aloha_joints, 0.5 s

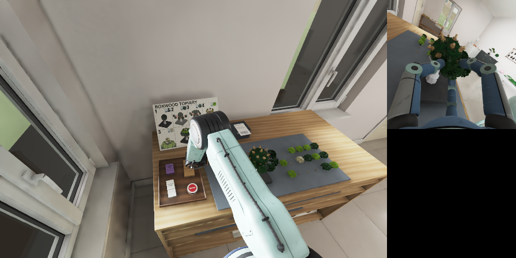R joints -2 66 92 111 -98 73, 415 -213 947, -34 -94 2, -94 34 1, 33, tips 0 -23 146, 21 13 146, -21 13 145. Torso joints 322. Base. Head -20 42. Camera 47 182 1580, 70 -25 -67, -34 -94 0
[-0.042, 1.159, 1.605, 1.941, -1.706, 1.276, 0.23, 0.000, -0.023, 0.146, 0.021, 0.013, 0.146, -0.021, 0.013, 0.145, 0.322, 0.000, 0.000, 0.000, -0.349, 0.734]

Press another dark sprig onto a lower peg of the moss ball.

[-0.030, 1.157, 1.611, 1.930, -1.702, 1.279, 0.13, 0.000, -0.009, 0.140, 0.002, 0.002, 0.136, -0.001, 0.002, 0.136, 0.322, 0.000, 0.000, 0.000, -0.346, 0.735]
